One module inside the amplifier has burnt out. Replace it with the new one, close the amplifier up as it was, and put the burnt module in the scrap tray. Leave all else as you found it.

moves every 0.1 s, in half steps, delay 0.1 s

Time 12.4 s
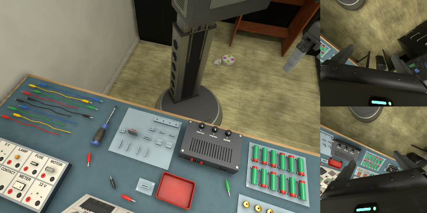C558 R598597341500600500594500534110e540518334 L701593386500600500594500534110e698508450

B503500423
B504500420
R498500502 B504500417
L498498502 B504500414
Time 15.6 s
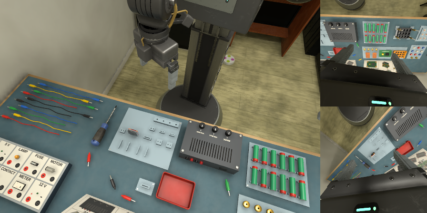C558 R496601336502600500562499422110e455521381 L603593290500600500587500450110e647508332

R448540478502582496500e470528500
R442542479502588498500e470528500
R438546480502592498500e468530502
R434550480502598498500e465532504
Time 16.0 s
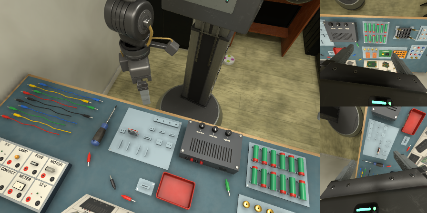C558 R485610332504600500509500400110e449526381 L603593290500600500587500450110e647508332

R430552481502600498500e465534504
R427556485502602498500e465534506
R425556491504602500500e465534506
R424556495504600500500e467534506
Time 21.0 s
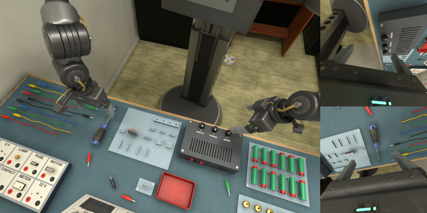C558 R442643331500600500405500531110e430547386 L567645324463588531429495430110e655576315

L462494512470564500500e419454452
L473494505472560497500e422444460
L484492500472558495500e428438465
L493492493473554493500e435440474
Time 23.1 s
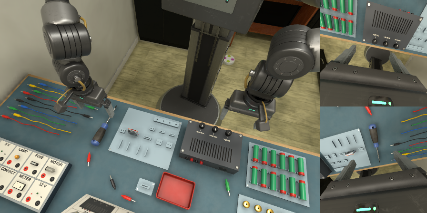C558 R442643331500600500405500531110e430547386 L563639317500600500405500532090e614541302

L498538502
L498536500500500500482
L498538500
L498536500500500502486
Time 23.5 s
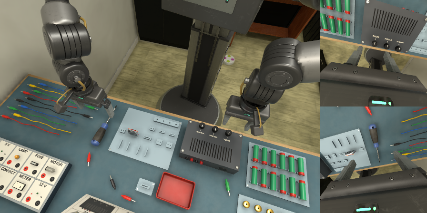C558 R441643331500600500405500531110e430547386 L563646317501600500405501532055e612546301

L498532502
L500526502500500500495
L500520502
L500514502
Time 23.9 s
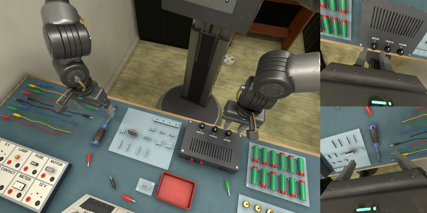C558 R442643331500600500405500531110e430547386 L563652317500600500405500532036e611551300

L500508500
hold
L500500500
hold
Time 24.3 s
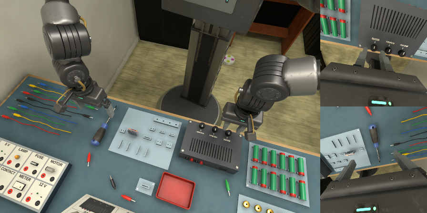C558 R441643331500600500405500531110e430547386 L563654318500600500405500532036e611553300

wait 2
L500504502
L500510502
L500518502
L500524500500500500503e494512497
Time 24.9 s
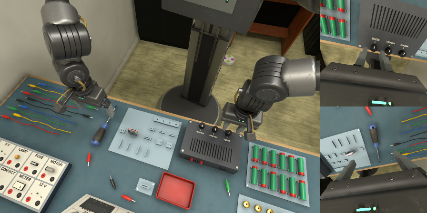C558 R442643331500600500405500531110e430547386 L562655318500600500405500532036e610554299

L500524500
L500522502500500500496
L498520502
L498516502500500502495
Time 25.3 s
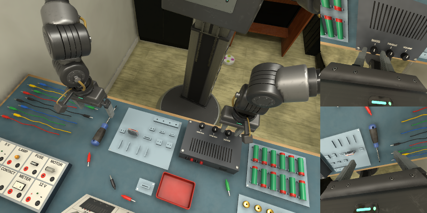C558 R441643331500600500405500531110e430547386 L562660318500600500405500532036e609556299

L498514500
L500510500
hold
hold
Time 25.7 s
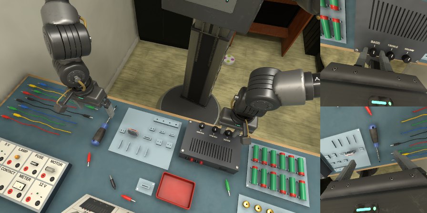C558 R442643331500600500405500531110e430547386 L562663318500600500405500532034e609559299

L498500500
hold
hold
hold
L500500500500500500466
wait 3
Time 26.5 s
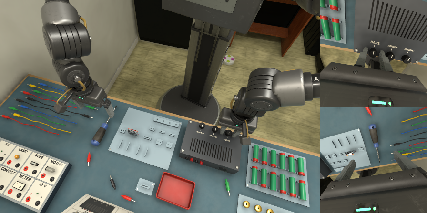C558 R442643331500600500405500531110e430547386 L562663318500600500405500532034e609559299

L498498502500500500500
hold
hold
hold
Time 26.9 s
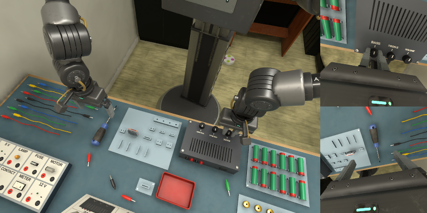C558 R442643331500600500405500531110e430547386 L562663318500600500405500532021e609559299

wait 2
L498494500
L500490500
L500486500
L500484500
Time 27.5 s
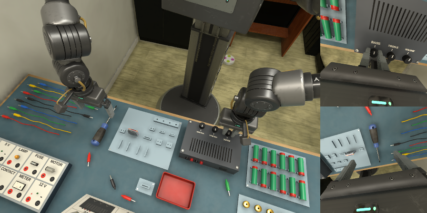C558 R442643331500600500405500531110e430547386 L562663318500600500405500532021e609559299

L498488500
hold
L500496498
hold
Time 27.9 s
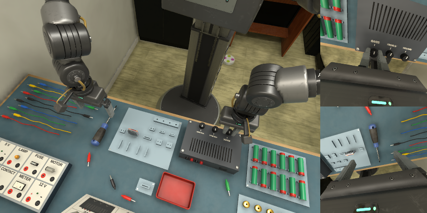C558 R441643331500600500405500531110e430547386 L562660318500600500405500532021e609557299

hold
hold
L500488500
L498478498
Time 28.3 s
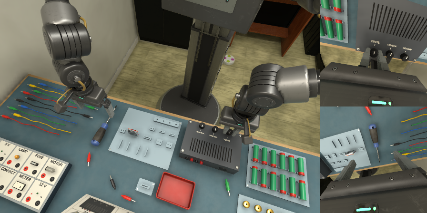C558 R442643331500600500405500531110e430547386 L562660317500600500405500532021e609557299

L492472483
L488478466
L482488451
L477498441e486492500
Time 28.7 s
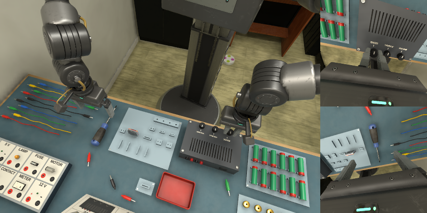C558 R442643331500600500405500531110e430547386 L561656314500600500405500532021e610554299

L473504436e478496499
L472504434
L471502438
L473502440
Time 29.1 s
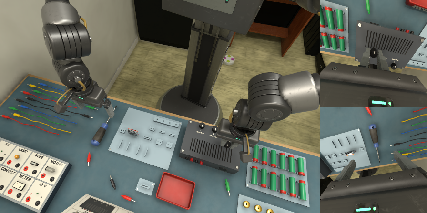C558 R441643331500600500405500531110e430547386 L556656302500600501405500532021e607553299

L473502440
L475500441
L475500441
L476502445
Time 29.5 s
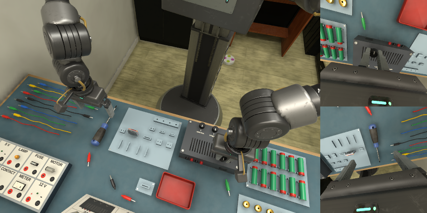C558 R442643331500600500405500531110e430547386 L551656292500600501405500532021e601554299

L480512451
L485524460
L491540475
L495550487e480530500
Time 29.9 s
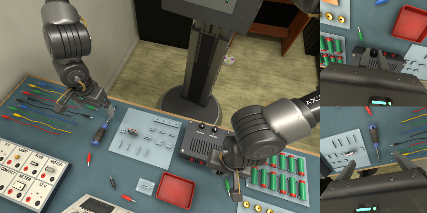C558 R441643331500600500405500531110e430547386 L546658281500600501405500532021e595557299

L496558498
L498560500
L498556502
L498548500
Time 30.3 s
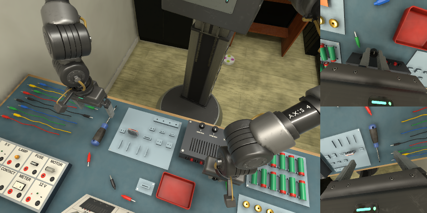C558 R442643331500600500405500531110e430547386 L545669279500600500405500532021e591564299

L498536500
L498526500
L498514500
hold
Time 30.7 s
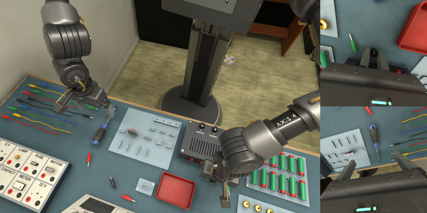C558 R441643331500600500405500531110e430547386 L545677279500600500405500532021e589570300

hold
hold
L502502500
L502504500
L502506502e506514501
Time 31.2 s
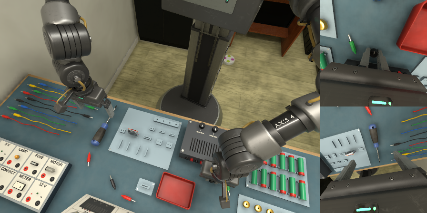C558 R441643331500600500405500531110e430547386 L545678279500600500405500532021e589570300

L502508502e508516501
Le506512501
hold
hold
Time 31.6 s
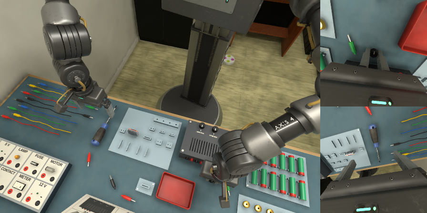C558 R442643331500600500405500531110e430547386 L545679279500600500405500532021e590573300

hold
L500500500500500500515
L500500500500500500513
hold
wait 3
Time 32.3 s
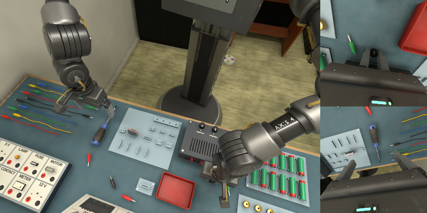C558 R442643331500600500405500531110e430547386 L545679279500600500405500532023e590573300

hold
hold
L500486500
L500472500
L500454500
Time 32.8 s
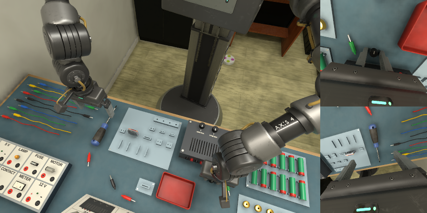C558 R441643331500600500405500531110e430547386 L545679279500600500405500532034e590572300

L498442500
L498436500
L498436502
L499438506
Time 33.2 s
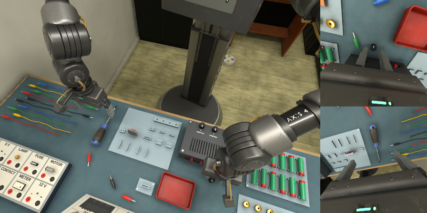C558 R442643331500600500405500531110e430547386 L545670279500600500405500532034e592565299

L500442514
L503456529
L507472545
L507488557
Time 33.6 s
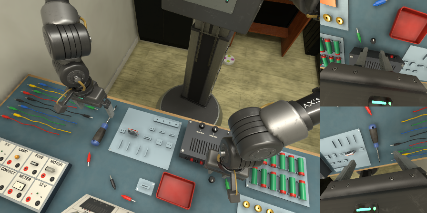C558 R441643331500600500405500531110e430547386 L545658281500600500405500532034e596558299

L507496561
L506498563e514494500
L506498565e508492501
L506496567
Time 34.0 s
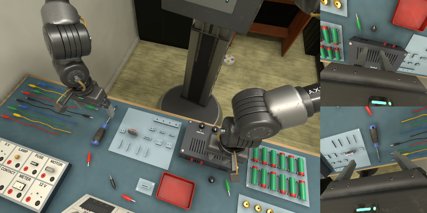C558 R442643331500600500405500531110e430547386 L546656292500600500405500532034e599557299

L508498567
L508494565
L510496566
L508496565
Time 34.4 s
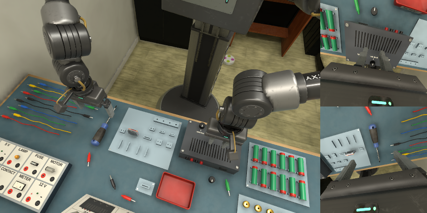C558 R441643331500600500405500531110e430547386 L548655305500600500405500532034e601556299

L505498563
L503508555
L503520541
L505532523
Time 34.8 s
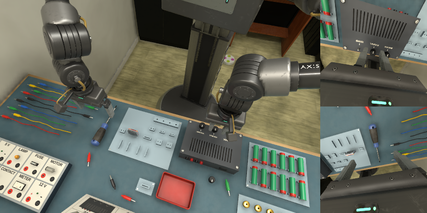C558 R441643331500600500405500531110e430547386 L549655318500600500405500532034e599557299

L503536508
L502532500
L500524500
L500514500
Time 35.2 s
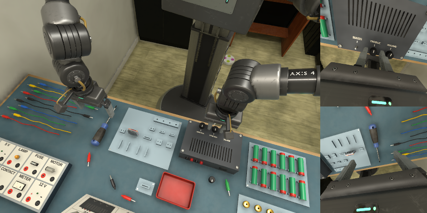C558 R442643331500600500405500531110e430547386 L550661321500600500405500532034e598562299

Le498498500
hold
hold
hold
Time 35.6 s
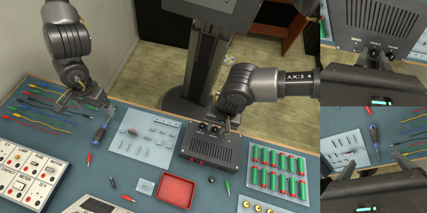C558 R441642331500600500405500531110e430547386 L550663321500600500405500532034e597563299

L500500500500500500466
hold
hold
hold
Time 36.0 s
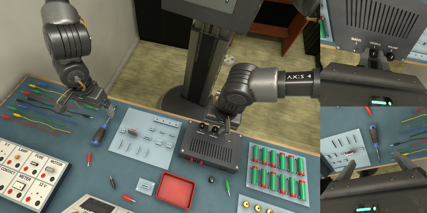C558 R441643331500600500405500531110e430547386 L550663321500600500405500532025e597563299

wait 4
L500496502
L500494502
L500490504
L500484504
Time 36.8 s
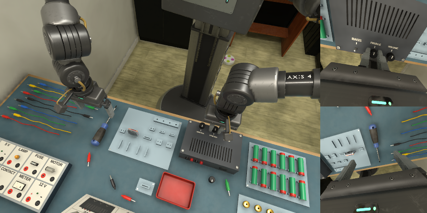C558 R441643331500600500405500531110e430547386 L550663321500600500405500532021e597563299

L502482502
L502488502
L502492502
L500494500
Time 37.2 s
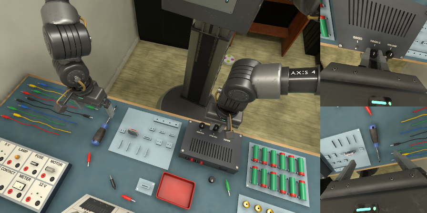C558 R441643331500600500405500531110e430547386 L550660321500600500405500532021e598561299

hold
L500498500
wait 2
L500488500
L498476496
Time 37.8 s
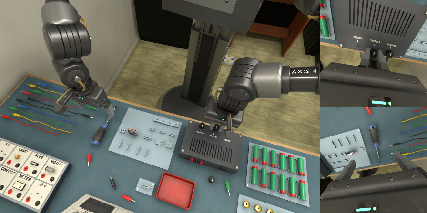C558 R441643331500600500405500531110e430547386 L550660321500600500405500532021e598560299

L492472479
L484480462
L476490449
L470500444
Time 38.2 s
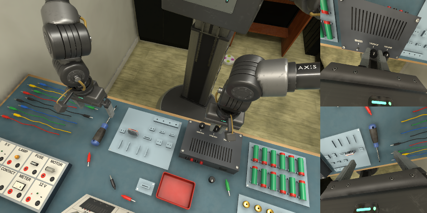C558 R442643331500600500405500531110e430547386 L548655317500600500405500532021e599557299

L469506442
L473508442e478500501
L473506440
L473502438
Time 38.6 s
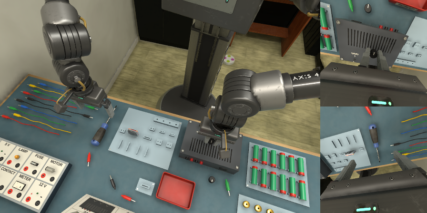C558 R441643331500600500405500531110e430547386 L542656305500600501405500532021e595557299

L473502438
L471500438
L471502438
L472506444
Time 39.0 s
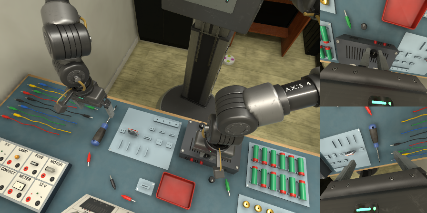C558 R442643331500600500405500531110e430547386 L537656294500600501405500532021e590558299

L477516453
L482528464
L489544476
L493556489
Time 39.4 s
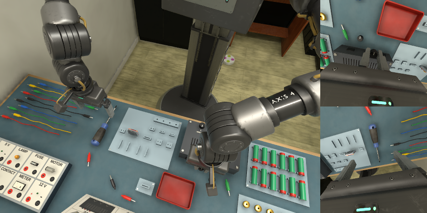C558 R441643331500600500405500531110e430547386 L532660284500600501405500532021e584560300

L498564498
L502564498
L502558498
L502548500
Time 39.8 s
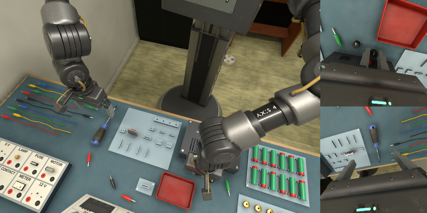C558 R441643331500600500405500531110e430547386 L532673283500600500405500532021e580569301

L500534502
L500524502
L500512502
L500504502
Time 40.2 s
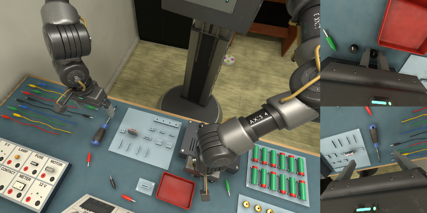C558 R441643331500600500405500531110e430547386 L532679283500600500405500532021e579575302

hold
hold
L500500500500500500514
L500500500500500500513
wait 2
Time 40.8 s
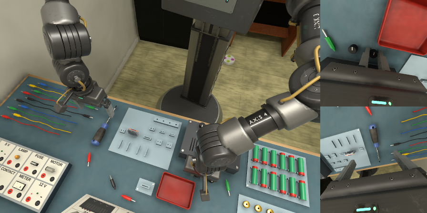C558 R441643331500600500405500531110e430547386 L532680283500600500405500532030e579575302

hold
hold
L500488500e500486498
L502474500e504474497
L502454500
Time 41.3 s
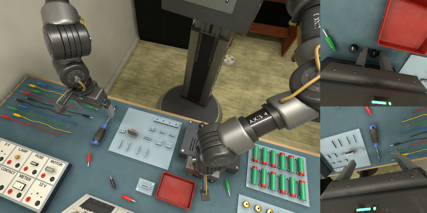C558 R441643331500600500405500531110e430547386 L532679283500600500405500532034e579575302

L502442500
L500434500
L504432500
L503436504
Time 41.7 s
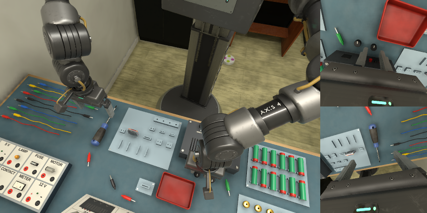C558 R442643331500600500405500531110e430547386 L532669283500600500405500532034e581567301

L505440511
L507456525
L505472539
L505486555
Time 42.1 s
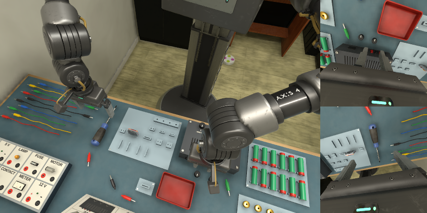C558 R441643331500600500405500531110e430547386 L533657287500600500405500532034e585559300

L507496561
L508498567
L510500570e508494499
L510496568
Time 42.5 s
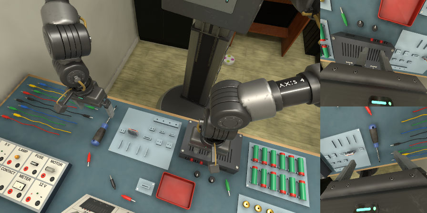C558 R441643331500600500405500531110e430547386 L535656299500600500405500532034e588558300

L508494567
L506494563
L507494561
L507496561
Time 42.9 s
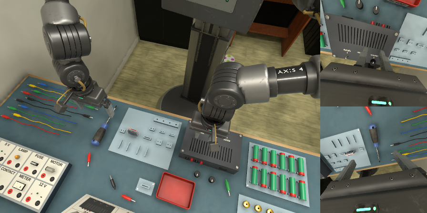C558 R441643331500600500405500531110e430547386 L537655311500600500405500532034e589557300

L508498565
L507508555
L507520543
L503534525
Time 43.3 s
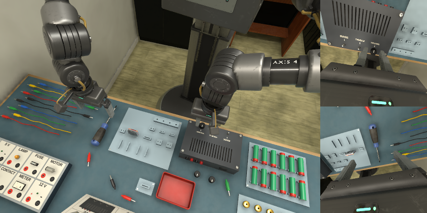C558 R442643331500600500405500531110e430547386 L538655322500600500405500532034e587557300

L503540510
L502534502
L500526502e494514499
L498514502
